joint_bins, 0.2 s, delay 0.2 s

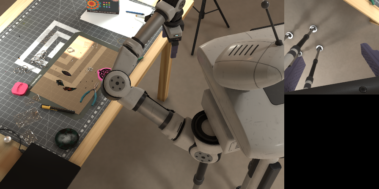R joints 35 109 66 103 65 107 35, 229 -434 1015, 0 0 -100, -3 -100 0, 99. Torso joints 505. Camera 724 704 2338, -20 -57 -80, -96 29 3

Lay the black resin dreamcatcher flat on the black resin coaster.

121 123 138 117 138 124 171 188 128
